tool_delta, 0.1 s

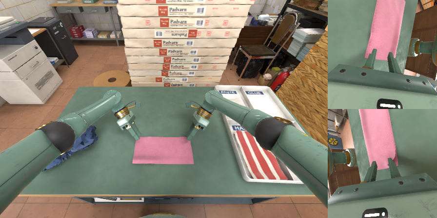R 122 582 344, -50 72 -47, 0 55 84, 32. L -130 582 346, 50 73 -48, 0 -55 -84, 32. Base. Head 0 48. Camera 1455, 0 74 67, 100 0 0

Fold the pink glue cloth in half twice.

R500503495497500499514 L500498495502500501514 B500500500 E500500
